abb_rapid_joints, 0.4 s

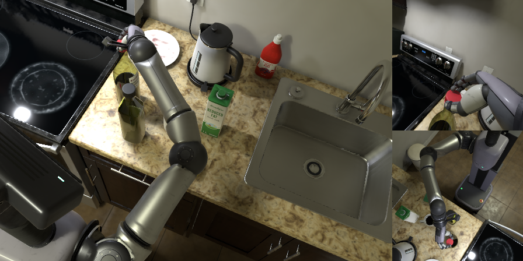R joints 111 19 84 71 -85 -43 60, 626 111 1235, 4 58 -81, 98 12 13, 25, tips 13 18 104, 20 52 105, 5 59 105, -8 34 52. Torso joints 844. Camera -13 -303 2091, 47 10 -88, 38 -92 9
MoveAbsJ [111.1,19.0,83.6,70.9,-84.7,-42.9,59.9], vmax, fine, tool0;
g_MoveTo 24.5;
Set_thumb [12.8,18.0,104.3];
Set_index [19.7,51.7,104.7];
Set_middle [4.6,58.6,105.2];
Set_ring [-8.2,33.7,52.3];
Set_torso [844.4];

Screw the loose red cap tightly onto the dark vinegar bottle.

MoveAbsJ [110.4,18.2,81.7,70.6,-85.6,-42.6,62.1], vmax, fine, tool0;
g_MoveTo 8.7;
Set_thumb [16.0,53.0,89.8];
Set_index [17.5,36.2,97.7];
Set_middle [4.1,39.0,96.2];
Set_ring [-8.2,33.8,49.7];
